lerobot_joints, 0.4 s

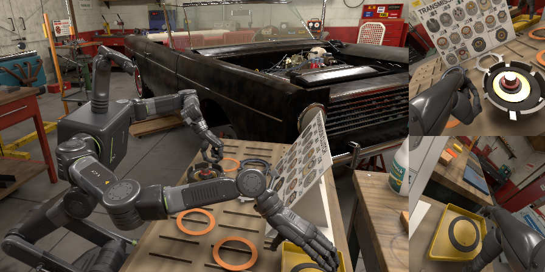R joints 100 44 -74 56 -130 64 -138, 749 -452 84, 16 -9 -98, 88 -45 18, 96, tips 15 -27 115, 21 119 115, 4 120 117, -13 121 113, -28 116 93. L joints 103 41 -84 122 62 -69 82, 490 34 62, -6 -30 -95, -98 18 0, 0, tips 17 -40 106, 19 -50 107, 7 -44 68, -10 -41 60, -21 -41 55. Torso joints 147. Base. Camera 589 -1014 642, -11 91 -40, 99 11 -3
{"right_j1.pos": 99.9, "right_j2.pos": 44.2, "right_j3.pos": -73.8, "right_j4.pos": 56.2, "right_j5.pos": -130.3, "right_j6.pos": 63.7, "right_j7.pos": -137.6, "right_grip.pos": 100, "right_thumb_x.pos": 14.9, "right_thumb_y.pos": -26.7, "right_thumb_z.pos": 114.7, "right_index_x.pos": 21.4, "right_index_y.pos": 119.4, "right_index_z.pos": 115.0, "right_middle_x.pos": 4.0, "right_middle_y.pos": 120.2, "right_middle_z.pos": 116.6, "right_ring_x.pos": -12.7, "right_ring_y.pos": 120.9, "right_ring_z.pos": 112.9, "right_little_x.pos": -28.0, "right_little_y.pos": 115.8, "right_little_z.pos": 93.5, "left_j1.pos": 102.9, "left_j2.pos": 40.5, "left_j3.pos": -84.0, "left_j4.pos": 122.2, "left_j5.pos": 61.6, "left_j6.pos": -69.4, "left_j7.pos": 82.1, "left_grip.pos": 0, "left_thumb_x.pos": 17.0, "left_thumb_y.pos": -40.1, "left_thumb_z.pos": 106.2, "left_index_x.pos": 19.4, "left_index_y.pos": -50.2, "left_index_z.pos": 107.3, "left_middle_x.pos": 6.8, "left_middle_y.pos": -43.7, "left_middle_z.pos": 68.3, "left_ring_x.pos": -9.7, "left_ring_y.pos": -41.1, "left_ring_z.pos": 60.2, "left_little_x.pos": -21.1, "left_little_y.pos": -40.5, "left_little_z.pos": 55.0, "t1.pos": 147.4, "forward.pos": 0.0, "left.pos": 0.0, "turn_left.pos": 0.0}

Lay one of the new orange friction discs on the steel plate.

{"right_j1.pos": 98.0, "right_j2.pos": 56.6, "right_j3.pos": -72.3, "right_j4.pos": 79.1, "right_j5.pos": -123.7, "right_j6.pos": 70.0, "right_j7.pos": -137.5, "right_grip.pos": 100, "right_thumb_x.pos": 14.8, "right_thumb_y.pos": -27.0, "right_thumb_z.pos": 114.5, "right_index_x.pos": 21.3, "right_index_y.pos": 119.5, "right_index_z.pos": 115.0, "right_middle_x.pos": 4.0, "right_middle_y.pos": 120.2, "right_middle_z.pos": 116.5, "right_ring_x.pos": -12.6, "right_ring_y.pos": 120.4, "right_ring_z.pos": 112.5, "right_little_x.pos": -28.3, "right_little_y.pos": 117.2, "right_little_z.pos": 92.1, "left_j1.pos": 102.9, "left_j2.pos": 40.5, "left_j3.pos": -84.0, "left_j4.pos": 122.1, "left_j5.pos": 61.6, "left_j6.pos": -69.4, "left_j7.pos": 82.1, "left_grip.pos": 0, "left_thumb_x.pos": 17.7, "left_thumb_y.pos": -41.7, "left_thumb_z.pos": 104.7, "left_index_x.pos": 20.4, "left_index_y.pos": -48.4, "left_index_z.pos": 106.0, "left_middle_x.pos": 6.8, "left_middle_y.pos": -43.7, "left_middle_z.pos": 69.0, "left_ring_x.pos": -10.5, "left_ring_y.pos": -40.5, "left_ring_z.pos": 60.8, "left_little_x.pos": -21.0, "left_little_y.pos": -40.5, "left_little_z.pos": 55.0, "t1.pos": 147.4, "forward.pos": 0.0, "left.pos": -0.1, "turn_left.pos": 0.0}
